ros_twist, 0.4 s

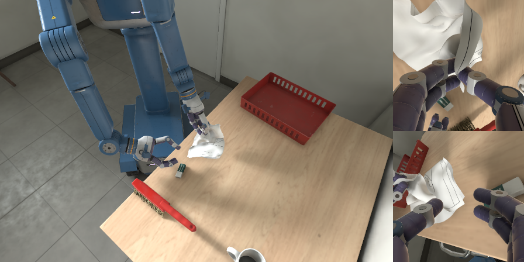R 541 115 69, 8 91 -41, 65 -36 -67, 35, tips 0 -27 146, 12 25 147, -12 26 147. L 480 234 114, 43 28 -86, 73 46 51, 0, tips 0 8 146, 12 -3 147, -12 -5 147. Camera 997 153 799, -60 6 -80, 13 99 -2

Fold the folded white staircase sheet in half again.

right_twist: {linear: {x: 0.000, y: 0.000, z: 0.000}, angular: {x: 0.00, y: 0.00, z: 0.00}}
right_gripper: {position: 0.036}
right_thumb: {thumb_x: 0.000, thumb_y: 0.000, thumb_z: 0.000}
right_index: {index_x: 0.000, index_y: 0.000, index_z: 0.000}
right_middle: {middle_x: 0.000, middle_y: 0.000, middle_z: 0.000}
left_twist: {linear: {x: 0.029, y: 0.013, z: 0.042}, angular: {x: 0.08, y: -0.02, z: 0.02}}
left_gripper: {position: 0.000}
left_thumb: {thumb_x: 0.000, thumb_y: 0.000, thumb_z: 0.000}
left_index: {index_x: 0.000, index_y: 0.000, index_z: 0.000}
left_middle: {middle_x: 0.000, middle_y: 0.000, middle_z: 0.000}
